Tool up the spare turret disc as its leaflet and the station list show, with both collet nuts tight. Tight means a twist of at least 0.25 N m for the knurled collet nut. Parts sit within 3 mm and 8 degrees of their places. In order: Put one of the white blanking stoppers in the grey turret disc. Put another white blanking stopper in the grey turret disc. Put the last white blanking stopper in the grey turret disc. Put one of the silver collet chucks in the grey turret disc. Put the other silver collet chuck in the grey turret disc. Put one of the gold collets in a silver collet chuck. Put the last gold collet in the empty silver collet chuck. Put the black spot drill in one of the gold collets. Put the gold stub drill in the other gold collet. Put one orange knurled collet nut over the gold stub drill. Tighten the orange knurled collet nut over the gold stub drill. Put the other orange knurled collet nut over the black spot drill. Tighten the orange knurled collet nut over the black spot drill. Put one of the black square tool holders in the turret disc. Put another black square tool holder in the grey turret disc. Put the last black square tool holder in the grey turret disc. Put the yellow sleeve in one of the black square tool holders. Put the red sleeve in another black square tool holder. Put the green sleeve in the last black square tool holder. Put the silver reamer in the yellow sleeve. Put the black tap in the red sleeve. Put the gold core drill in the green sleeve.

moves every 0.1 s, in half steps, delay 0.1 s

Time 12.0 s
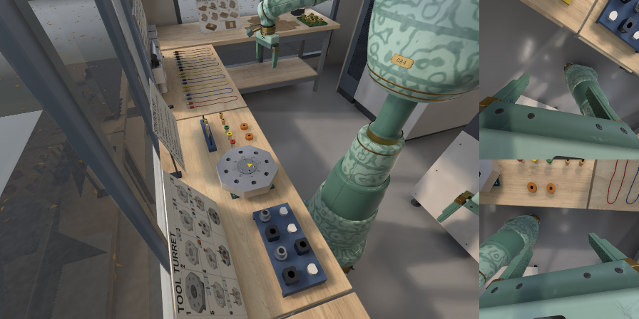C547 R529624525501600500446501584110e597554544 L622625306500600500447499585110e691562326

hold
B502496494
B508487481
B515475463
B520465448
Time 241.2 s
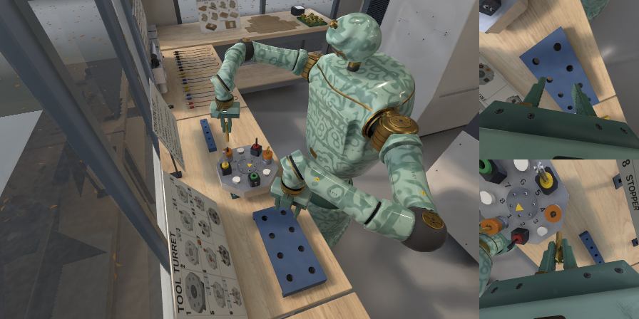C547 R485657437500600501400500506013e503601507 L535669350500600500588500453052e595620310

R560478405
R560480405
R561484403
R560494405
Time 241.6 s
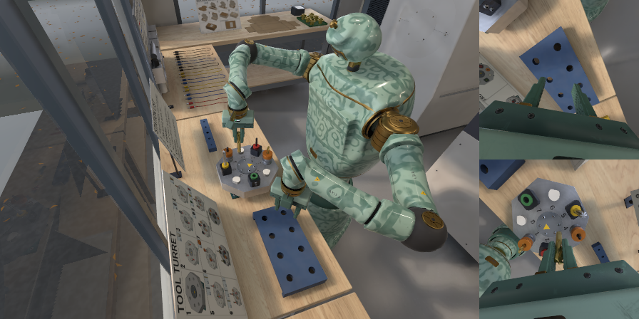C547 R498653416500600501400500506013e505596488 L535669350500600500588500453052e595620310

R558508408
R545526428
R526542459
R510540484498500500500
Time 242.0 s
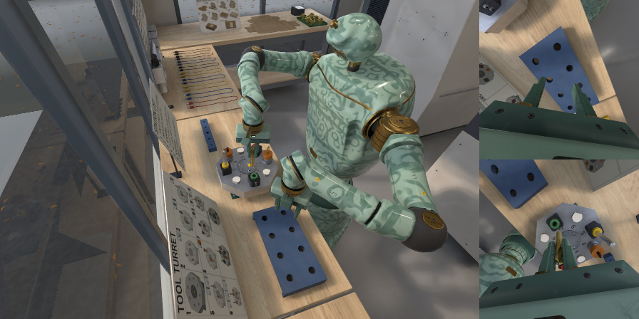C547 R510655398500600501400500506013e511597470 L535669350500600500588500453052e595620310

R502520498
hold
hold
hold
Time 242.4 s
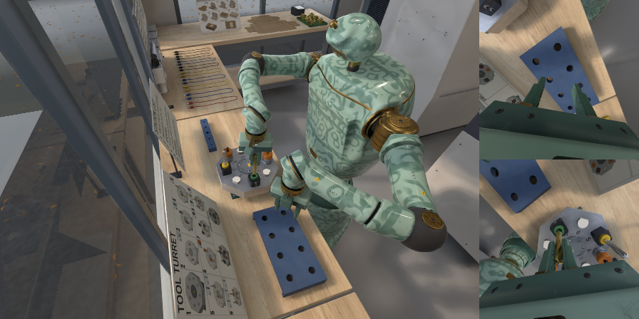C547 R511660396500600500400500506013e511600468 L535669350500600500588500453052e595620310

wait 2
R500498502
hold
R500500500
hold
R500498500
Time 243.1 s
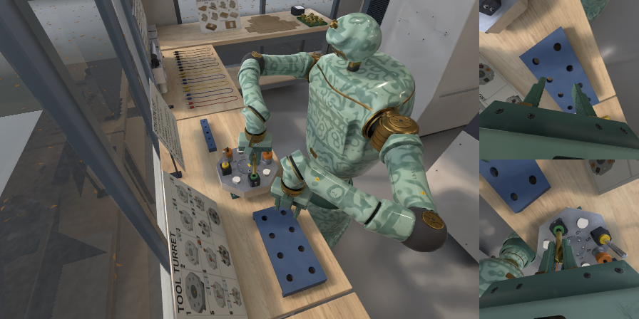C547 R511660396501600500400500506013e511600468 L535669350500600500588500453052e595620310

R500498500
R500504498
R501512494
R501516496
R502516498
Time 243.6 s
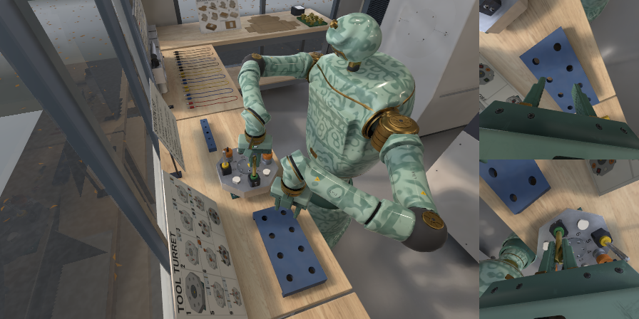C547 R511662395500600500400500506013e511601467 L535669350500600500588500453052e595620310

hold
R502502500
hold
hold
R500510502
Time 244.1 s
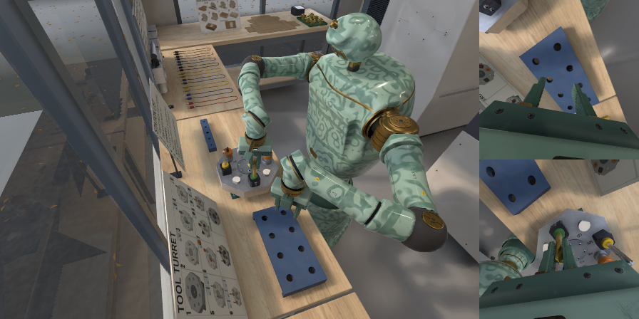C547 R511664395500600500400500506013e511603467 L535669350500600500588500453052e595620310

R500522502
R500528502
R502528502
R502528500
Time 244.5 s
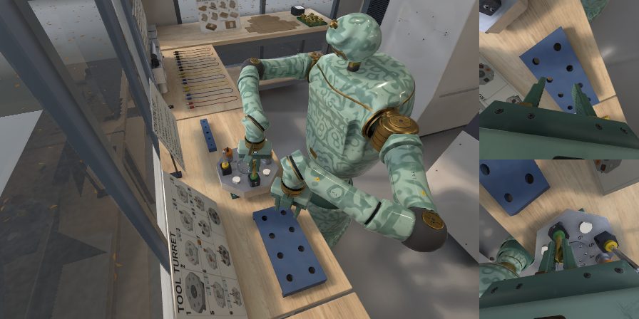C547 R511669395500600500400500506013e510605467 L535669350500600500588500453052e595620310

R500524500
R500514500
hold
hold
hold
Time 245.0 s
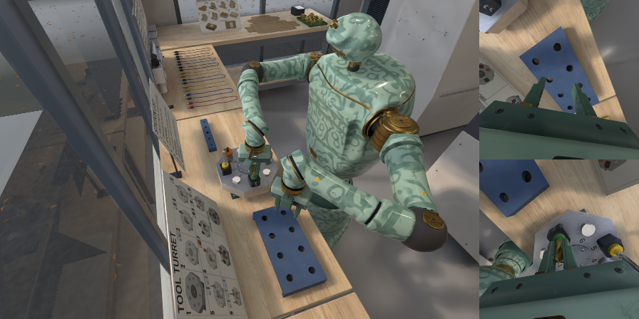C547 R511673395500600500400500506013e510608467 L535669350500600500588500453052e595620310

R502504500500500500527
hold
hold
R500498500
R500484502
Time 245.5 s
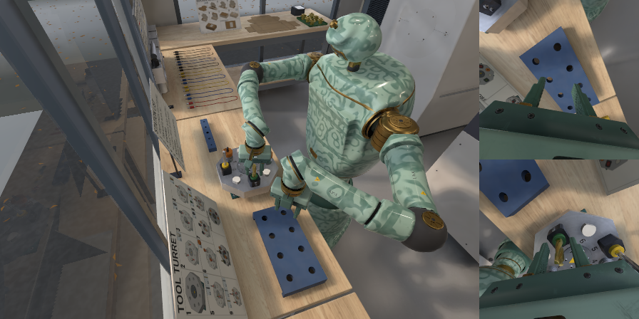C547 R511674395500600500400500506040e510609467 L535669350500600500588500453052e595620310

R500460502
R501436506
R499418514
R495422542
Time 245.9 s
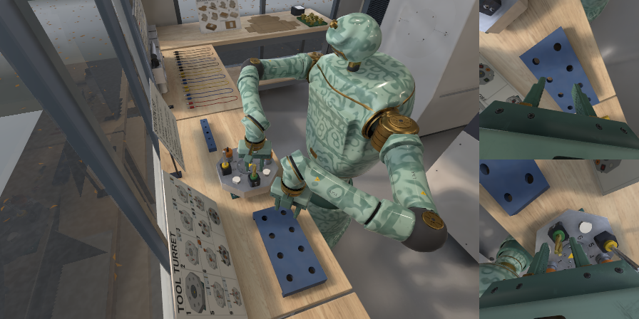C547 R511666395500600500400500506040e510604468 L535669350500600500588500453052e595620310

R487444577
R481468602
R479482610
R479486612
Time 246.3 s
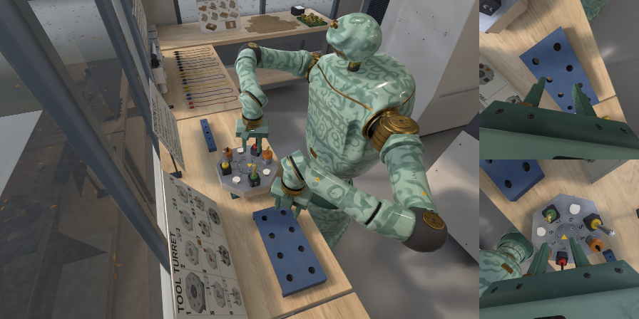C547 R508654409500600500400500506040e507595482 L535669350500600500588500453052e595620310

R479488612
R480490614
R480490614
R481490613
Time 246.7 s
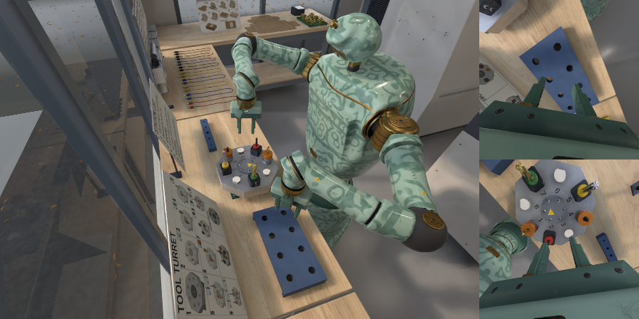C547 R503651433500600499400500506040e505594506 L535669350500600500588500453052e595620310

R479490612502500500500
R479492612
R479494610
R483504595
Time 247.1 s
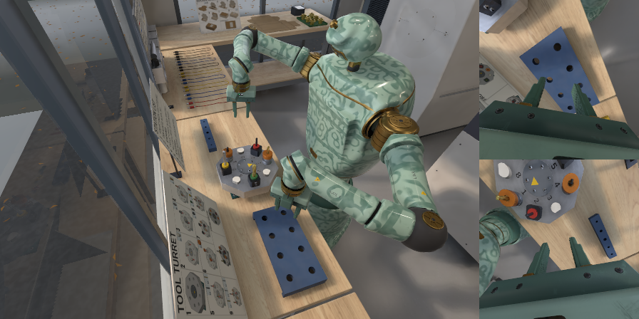C547 R498649456499600499400500506040e509595529 L535669350500600500588500453052e595620310

R489514569
R493516539
R498510516
hold
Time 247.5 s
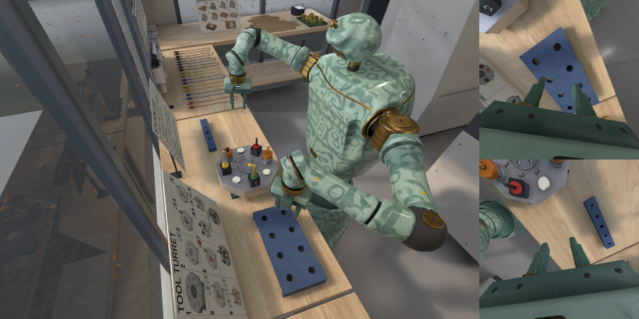C547 R496651471500600499400500506040e515599542 L535669351500600500588500453052e595620310

hold
hold
hold
hold
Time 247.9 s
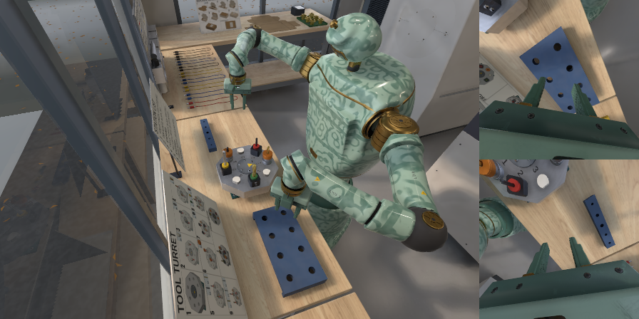C547 R496651472500600500400500506040e515600542 L535669350500600500588500453052e595620310

hold
hold
hold
hold
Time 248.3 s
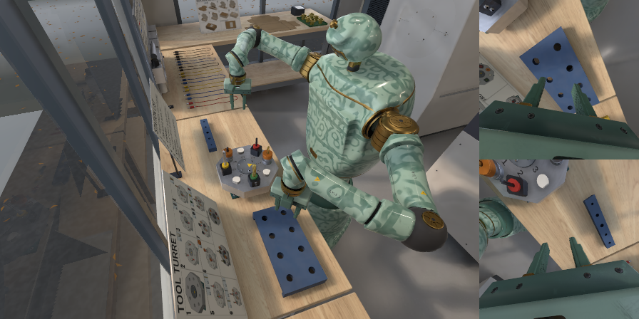C547 R496651472500600500400500506040e515600542 L535669350500600500588500453052e595620310

hold
hold
hold
hold
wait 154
done
